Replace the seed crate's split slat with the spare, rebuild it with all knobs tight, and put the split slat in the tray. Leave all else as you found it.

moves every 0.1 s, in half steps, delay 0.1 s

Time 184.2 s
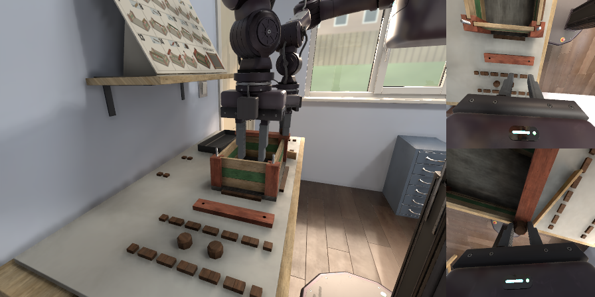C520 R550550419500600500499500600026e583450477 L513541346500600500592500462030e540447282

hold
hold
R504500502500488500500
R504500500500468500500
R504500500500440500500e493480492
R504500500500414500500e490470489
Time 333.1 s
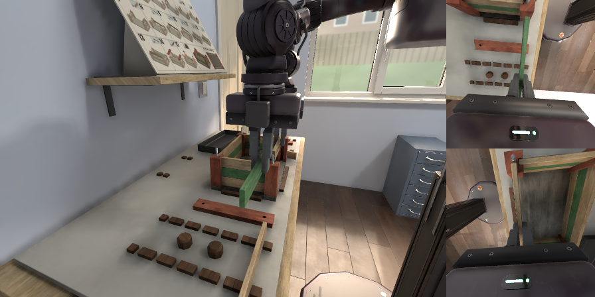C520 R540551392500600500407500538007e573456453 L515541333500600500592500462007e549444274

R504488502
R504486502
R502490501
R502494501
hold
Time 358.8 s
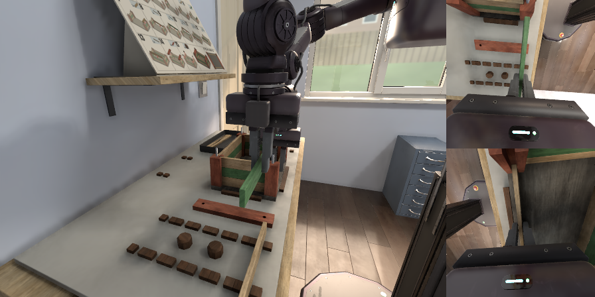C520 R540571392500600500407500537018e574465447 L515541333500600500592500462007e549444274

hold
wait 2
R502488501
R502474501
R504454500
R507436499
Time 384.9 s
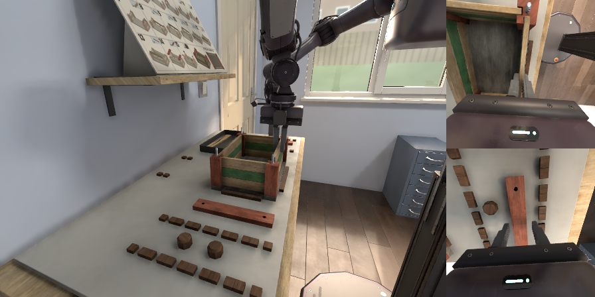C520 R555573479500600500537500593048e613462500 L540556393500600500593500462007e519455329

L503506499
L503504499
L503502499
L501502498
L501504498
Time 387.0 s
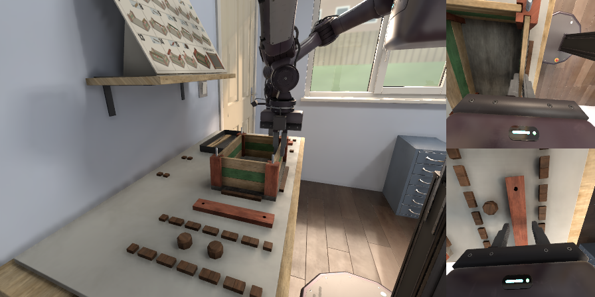C520 R555573479500600500537500593048e613462500 L541559393500600500593500462014e520457330

hold
hold
L502498496
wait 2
L501498498
L501490498
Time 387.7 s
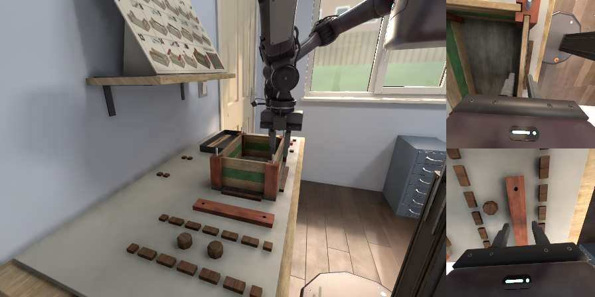C520 R555573479500600500537500593048e613462500 L541559393500600500593500462026e520457330

L501480498
L502466496
L503454493500498500524
L494454484500490500500
L485460475500482500500
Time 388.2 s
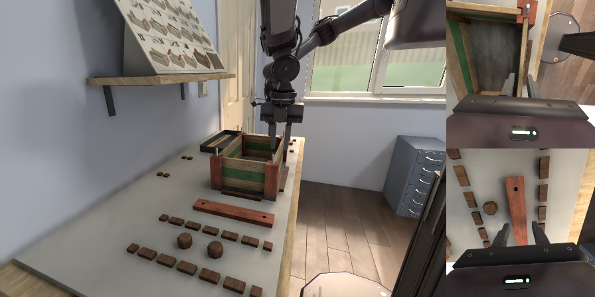C520 R555573479500600500537500593048e613462500 L541552392500600500593500463026e519453328

L478470466500474500500
L473478459500468500500
L470486455500466500500
L469488457500464500500
L471492462500464500500e510490463
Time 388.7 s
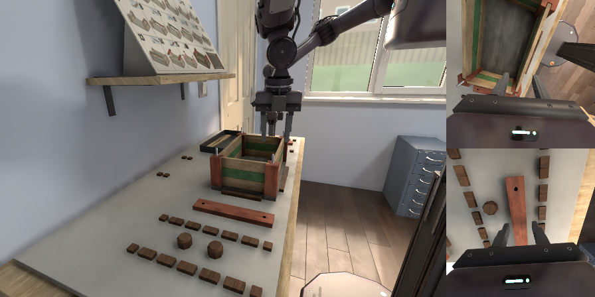C520 R555573479500600500537500593048e613462500 L534545383500600500599500488050e521450315

L476498467498466499500
L477500469498466499500
L476500471499464502500
L476500471499464502500
L476498471500466500500
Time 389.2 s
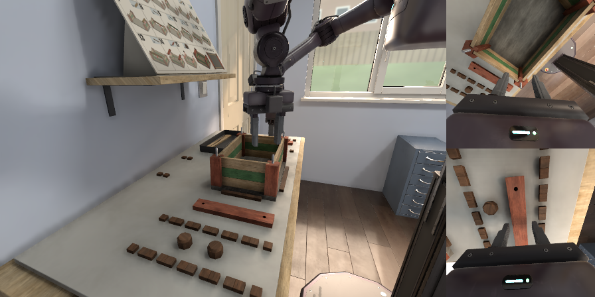C520 R555573479500600500537500593048e613462500 L526544375500600500598500522050e524448306

L477500469500466500500
L477500469500464500500
L477500469500464500500
L476502471500466500500
L478502472500466500500e509496486
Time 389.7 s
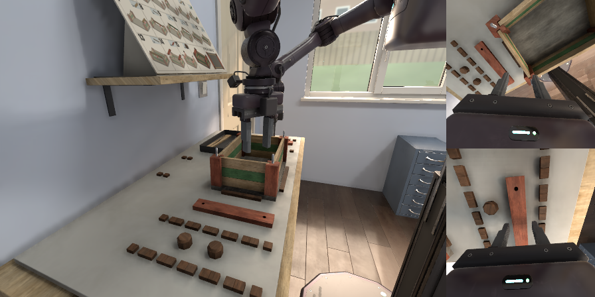C520 R555573479500600500537500593048e613462500 L518544367501600500585500553050e528449298

L478500472499464502500e509496486
L476500471499464502500e509498486
L477502469500464500500e509500486
L475500469500466500500e508500488
L474502470500466500500e507502490
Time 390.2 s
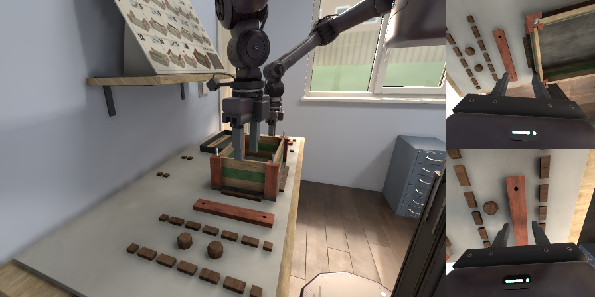C520 R555573479500600500537500593048e612461500 L511545359500600500562500579050e531448293

L477510474500468500500e503502493
L482520476500474500500
L486540483499482502500
L490562489
L493574492500498500500
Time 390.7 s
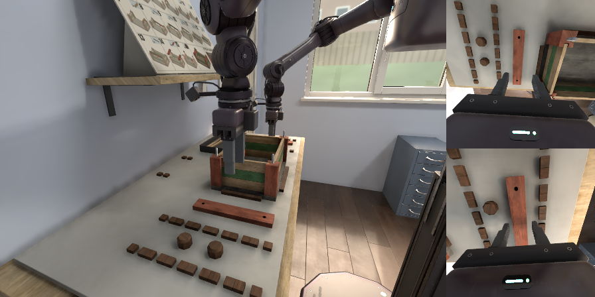C520 R555573479500600500537500593048e613462500 L504551352500600500539500592050e533449291

L494572493
L497562497
L500550500
L504540502
L504532502
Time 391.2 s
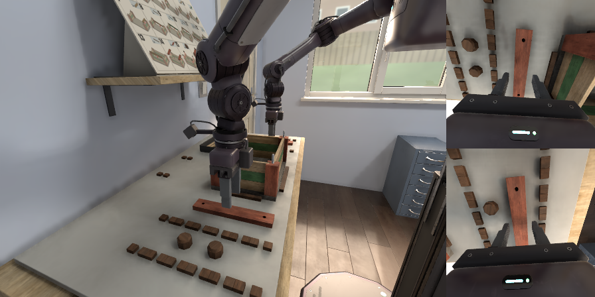C520 R555573479500600500537500593048e613462500 L502569350501600500538500593050e530456296

L503524499e494508517
L502514501e496502514
L503506499
hold
hold
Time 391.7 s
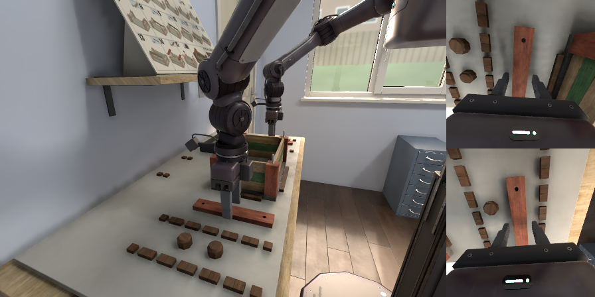C520 R555573479500600500537500593048e612461500 L502575351501600500538500593050e529459299

hold
hold
hold
L504498502
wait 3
L503504499
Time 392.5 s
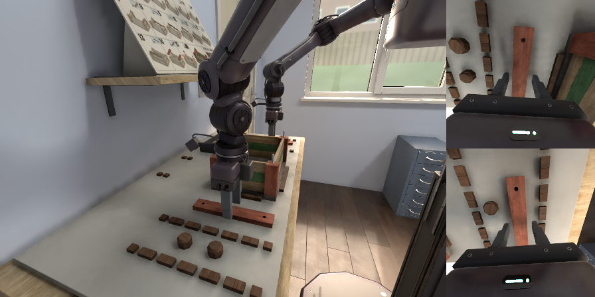C520 R555573479500600500537500593048e613461500 L503575351501600500538500593050e529459298

L501510498
L501512498
L500508500
L502504501
hold
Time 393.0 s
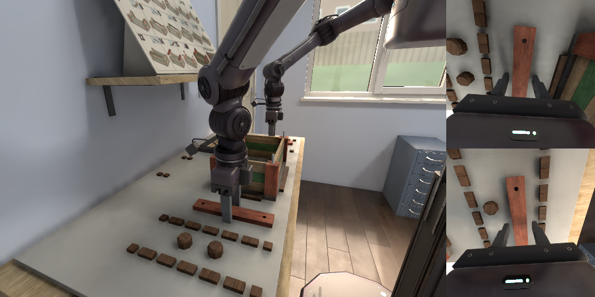C520 R555573479500600500537500593048e613461500 L502578350501600500538500592050e529460299

hold
L503498499500498500460
L503498499500498500460
L502498501499500502460
hold
L503498499500500500460
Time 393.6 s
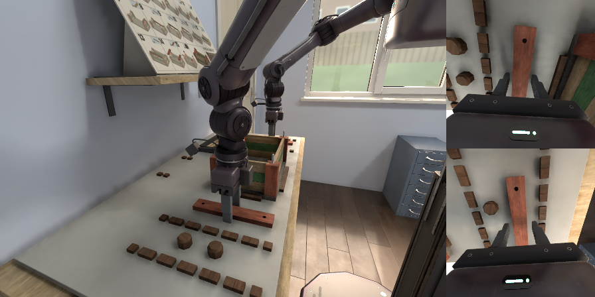C520 R555573479500600500537500593048e613461500 L502578351500600500537500593039e529460299

L503498499500500500466
hold
hold
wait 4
L503486499
L503470499
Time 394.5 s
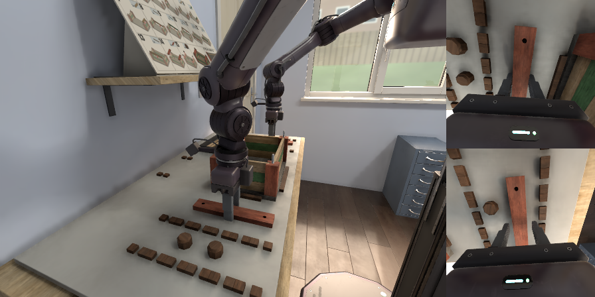C520 R555573479500600500537500593048e613461500 L502578350500600500537500593033e529460299

L502450501
L500434500
L500424500
L504422502
L504424506e503472488
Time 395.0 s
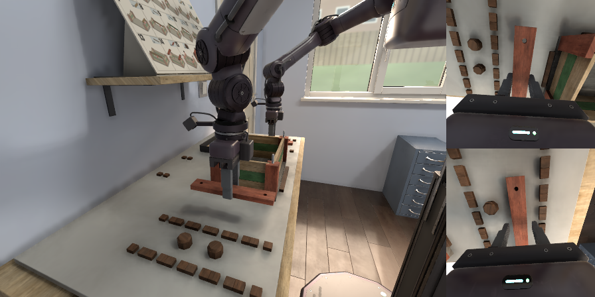C520 R555573479500600500537500593048e613461500 L502561350500600500537500593033e531454294

L508428512e498472495
L514440526
L524454540
L527466552
L525476556
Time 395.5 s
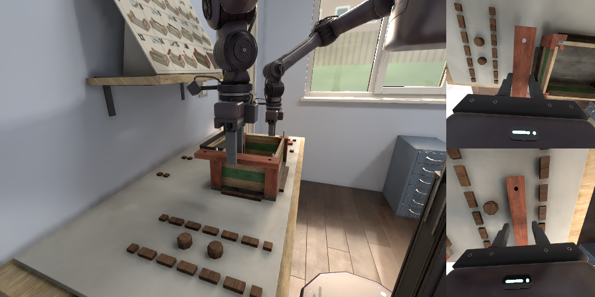C520 R555573479500600500537500593048e613462500 L505545357500600500537500593033e531448293

L523486555
L521496549
L517502543
L515502535
L511506523
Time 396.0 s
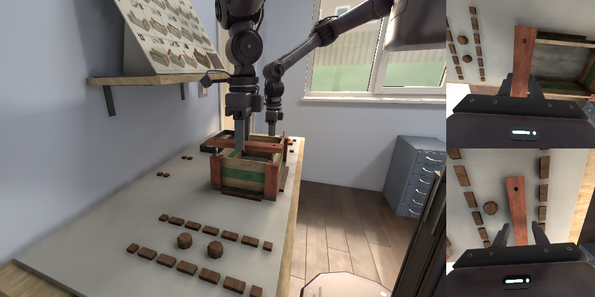C520 R555573479500600500537500593048e613462500 L511544371500600499537501593033e526449302

L507510510
L504510502
L503506499
L503502499
hold
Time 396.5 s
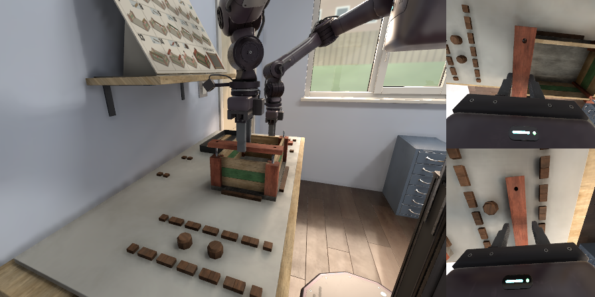C520 R555573479500600500537500593048e613462500 L511546373500600500537500593033e524451305

hold
L503500499
L500502500
L498502499
L501502498
L503502499
L503502499
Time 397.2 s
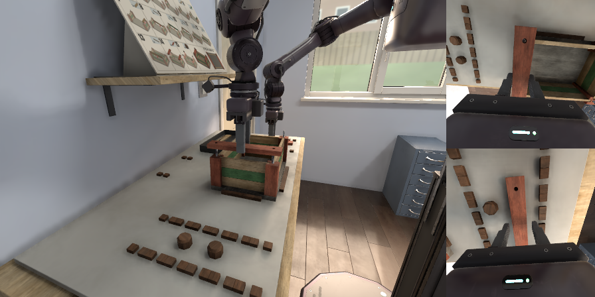C520 R555573479500600500537500593048e613462500 L511547373500600500537500593033e524451306

hold
L503502499
L503502499
L503502499
L503502499
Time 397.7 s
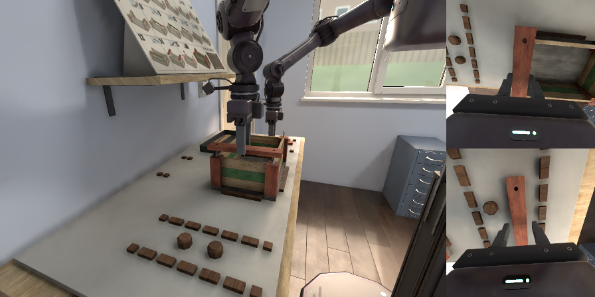C520 R555573479500600500537500593048e613462500 L511548373500600500537500593033e524452306

L503502499
L502502501
L502504501
L503506499
L503508499
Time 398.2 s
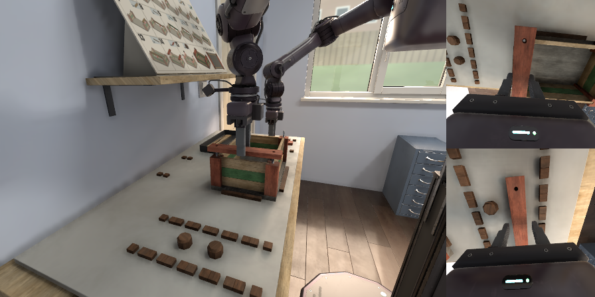C520 R555573479500600500537500593048e613462500 L511549373500600499537500593033e524452306

L503508499
L503508499
L503508499
L504508500
L504506500
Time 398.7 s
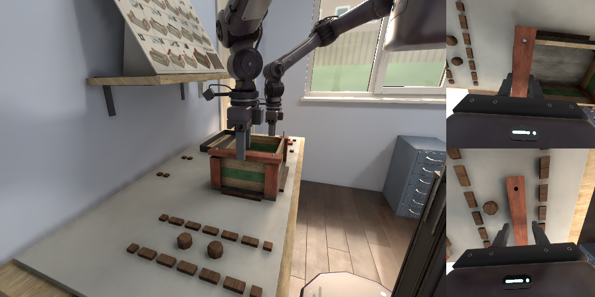C520 R555573479500600500537500593048e613462500 L511552373500600500538500593033e524453307

L503502499
L503502499
hold
L502502501
L500502500
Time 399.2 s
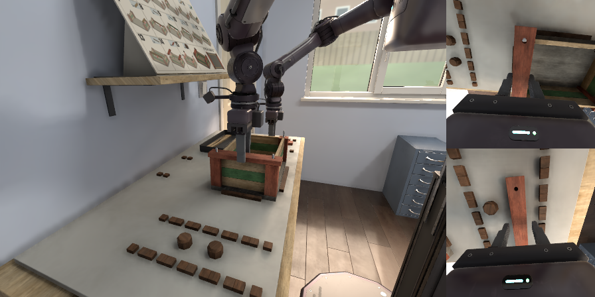C520 R555573479500600500537500593048e613462500 L511553373500600500537500593033e524454307

L501502498
L501504498
hold
L503498499
hold
hold
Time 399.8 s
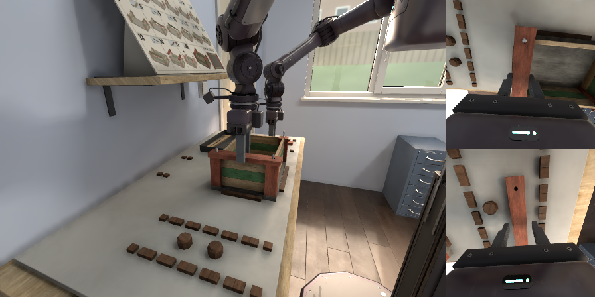C520 R555573479500600500537500593048e613462500 L511553373500600500537500593033e524454307

hold
hold
hold
L503500499500500500515
hold
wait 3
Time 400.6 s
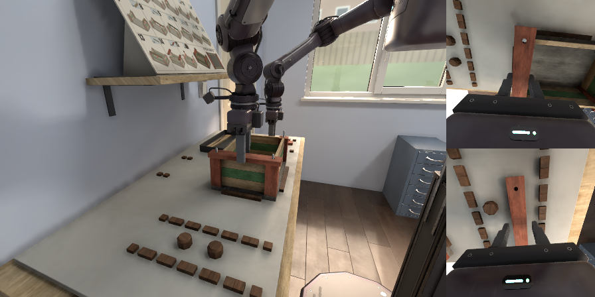C520 R555573479500600500537500593048e613462500 L511553373500600500537500593038e524454307

hold
hold
hold
Re492494494 L503490499e498488504
L501482498
L501474498
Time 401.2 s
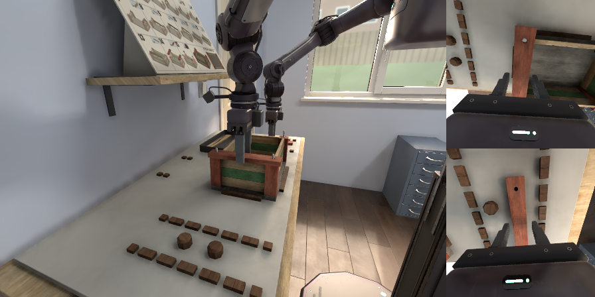C520 R555573479500600500537500593048e613462500 L511552373500600500537500593048e524453307

L499468493500500500492
L486466478
L473476459
L462490443
L456500429
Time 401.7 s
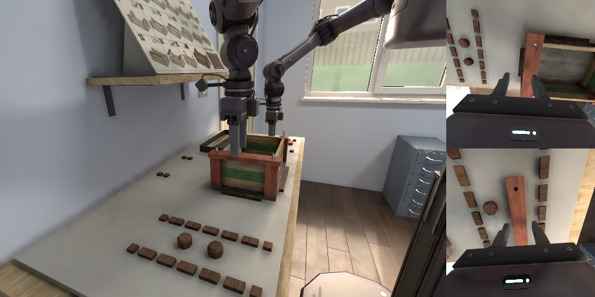C520 R555573479500600500537500593048e612461500 L506545367500600500538500593040e526449302

L450506426
L451510429e515492476
L453520434e509494484
L454530437
L456536438
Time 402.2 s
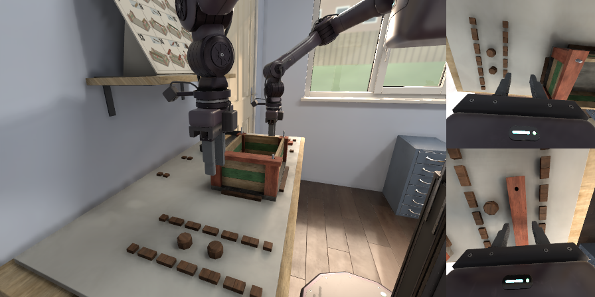C520 R555573478500600500537500593048e612461500 L493549348500600500538500593040e531448293

L458538439
L461544442
L461546447
L469544457
L479540468
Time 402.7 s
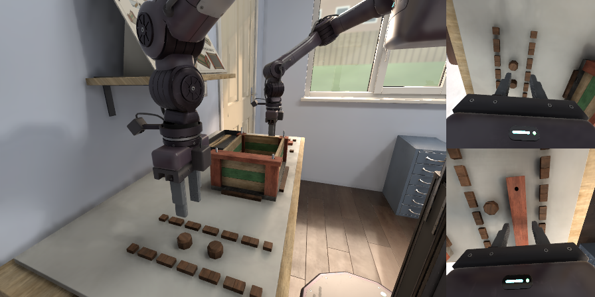C520 R555573478500600500537500593048e612461500 L480562332501600500537500593040e531452293

L491538485
L499532497
L502522501
L503514499
hold
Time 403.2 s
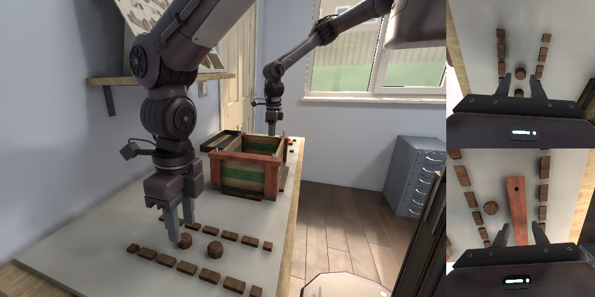C520 R555573479500600500537500593048e612461500 L478571329501600500538500593040e530456297

hold
hold
R502502501
R502506501
R503510499
R501514498
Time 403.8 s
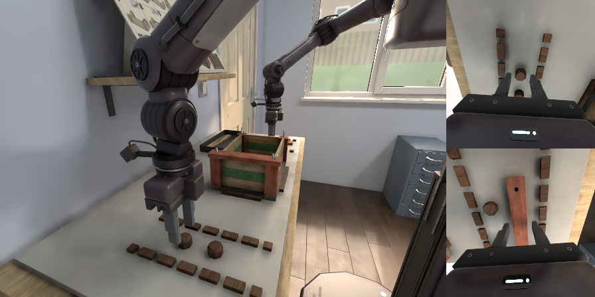C520 R555574479500600500537500593048e612462500 L478571329500600500537500593040e530457297

R500514500
R500514500
R503510499
R503506499
R502502501
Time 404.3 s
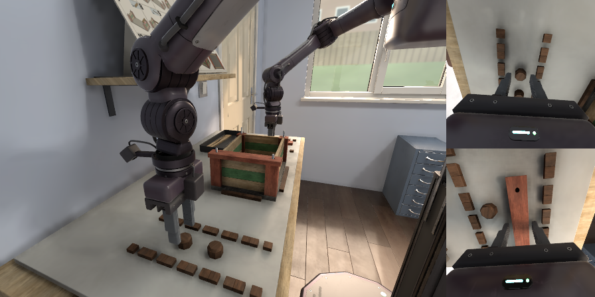C520 R554578478501600500537500593048e611464498 L478571329500600500537500593040e530457297

hold
hold
R504500502499500502460
R504500502499500502460
R504498500500500500460
hold
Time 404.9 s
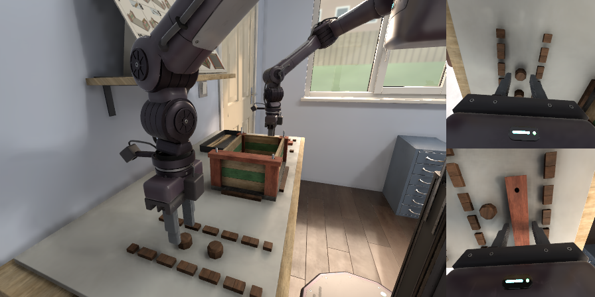C520 R554578478500600500537500593048e611464499 L478571329500600500537500593040e530457297

hold
R502498501500500500466
hold
hold
R502500501
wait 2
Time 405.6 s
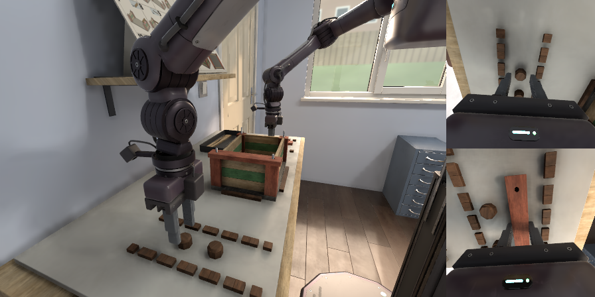C520 R554578478500600500537500593033e611464498 L478571329500600500537500593040e530457297

hold
R504490502
R504480502
R503462499
R503450495
R496444485e496472505
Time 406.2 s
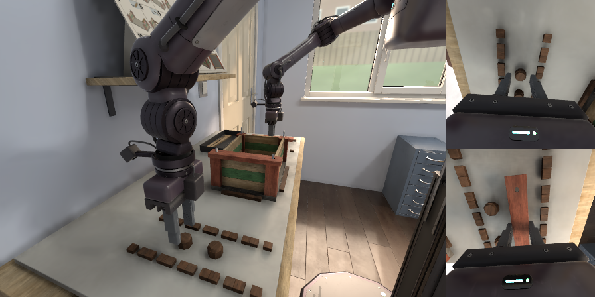C520 R554572478500600500537500593033e612462500 L478571329500600500537500593040e530457297

R490446469e486476498
R482448452e474484490
R477450439e465488484
R476450434e459488479
R476452432e458488476
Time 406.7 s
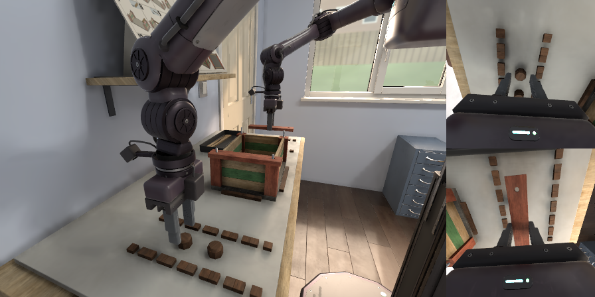C520 R549558466500600500537500593033e609457499 L478571329500600500537500593040e530457297

R476452432e457488474
R476452432e454488470
R476456434e454490466
R477464436e455490464
R477478436e451480458
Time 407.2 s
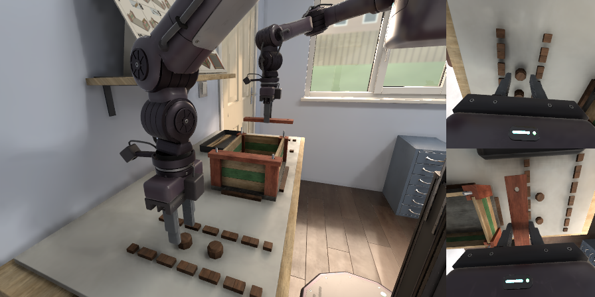C520 R542545447500600500537500593033e597453492 L478571329500600500537500593040e530456297

R480490438e451482453
R480496438e457494454
R483502441e464506455
R483502450
R487502461499500502500
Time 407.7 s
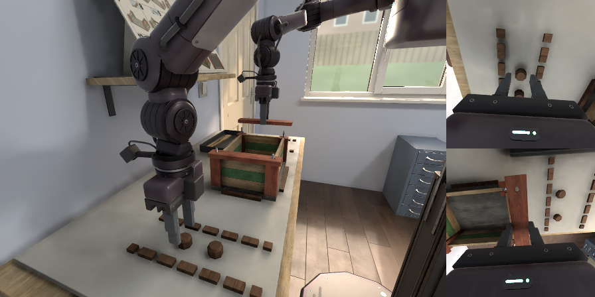C520 R535544430501600500537500593033e586451480 L478571329500600500537500593040e530457297

R493506477
R498510490
R501510498
R502506501
hold
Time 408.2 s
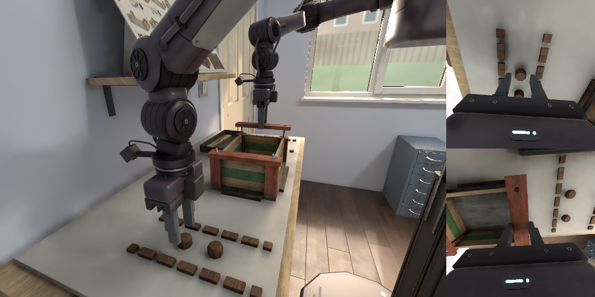C520 R533546426500600500537500593033e582453475 L478571329500600500537500593040e530456297

hold
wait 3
R504500502
R504502502
R502502501
R502502501
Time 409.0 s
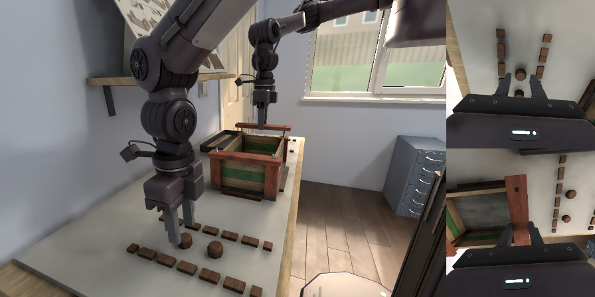C520 R533547426500600500537500593033e582453475 L478571329500600500537500593040e530456297

R504502502
R504502502
R504502502
R504504502
hold
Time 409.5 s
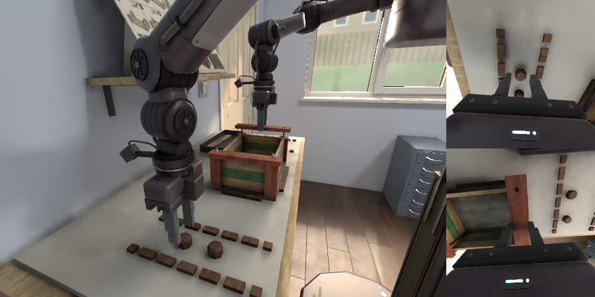C520 R533548426500600500537500593033e582454475 L478571329500600500537500593040e530456297

R502502501
R502504501
R504506502
R504508502
R504508502
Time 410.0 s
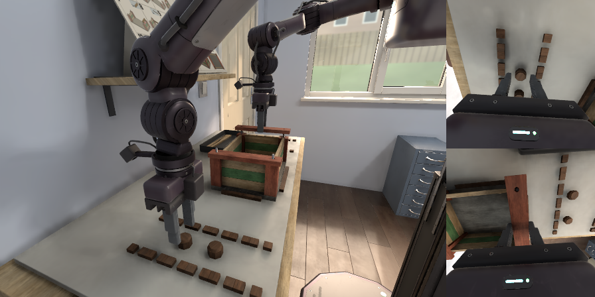C520 R533549426500600500537500593033e582454475 L478571329500600500537500593040e530456297

R504508502
R503506499
R503506499
R504506500
R504504500
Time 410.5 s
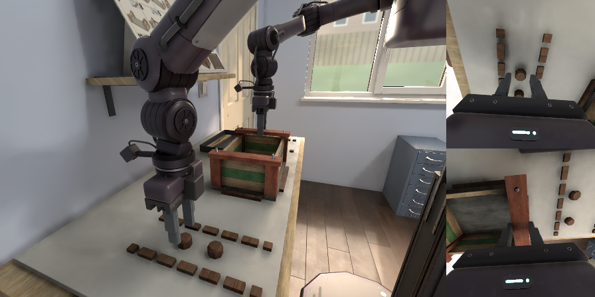C520 R533552426500600500537500593033e582456474 L478571329500600500537500593040e530456297

R504502502
R504502502
R504502500
R504502500
R504502502
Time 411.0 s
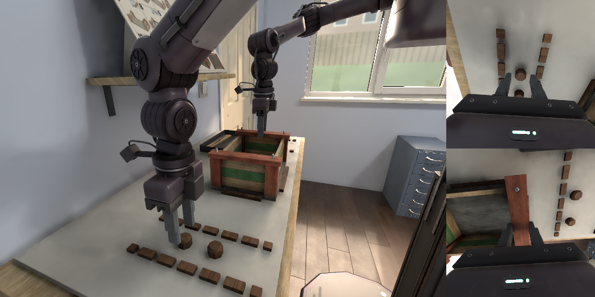C520 R533553426500600500537500593033e582456474 L478571329500600500537500593040e530456297

R504504502
hold
R504498502
hold
hold
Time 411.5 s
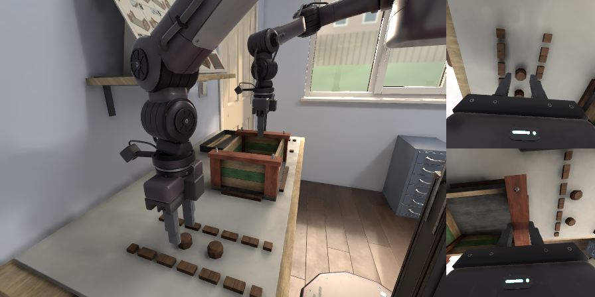C520 R533553426500600500537500593033e582457474 L478571329500600500537500593040e530456297

hold
hold
hold
R502498501500500500515
hold
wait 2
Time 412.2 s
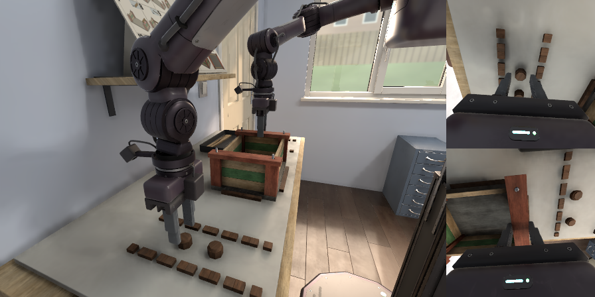C520 R533553426500600500537500593033e582457474 L478571329500600500537500593040e530456297

hold
hold
R504500502
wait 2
R504490502
R504482502
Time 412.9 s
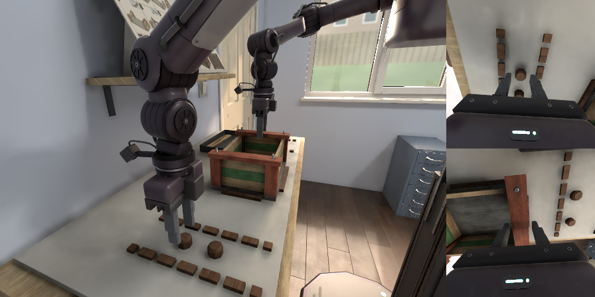C520 R533553426500600500537500593048e582457474 L478571329500600500537500593040e530456297

R505472503500498500500
R506464505500496500492
R512468512500488500500
R517480521500478500500
R522492530500472500500
